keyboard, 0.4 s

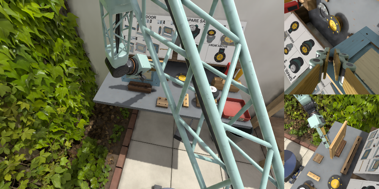R 100 538 697, 63 50 59, -69 71 14, 11. Camera 1582, 0 75 66, 100 0 0

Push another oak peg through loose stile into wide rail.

> s1 z15
